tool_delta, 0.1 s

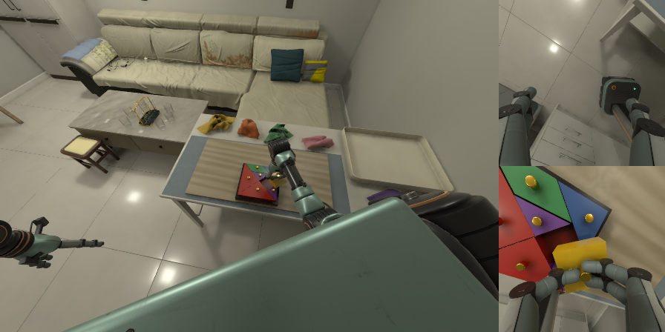R 143 734 425, 11 99 1, 94 -11 33, 2, tips 0 -10 128, 12 8 130, -12 10 131. L -573 606 68, 0 100 0, 94 0 34, 126, tips 0 75 145, 12 -74 147, -12 -74 147. Base. Head -20 56. Camera 1634, 0 83 56, 100 0 0

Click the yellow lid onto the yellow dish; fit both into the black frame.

R515469506499502490498t500506496i500494497m500493496 L500500500500500500500 B500500500
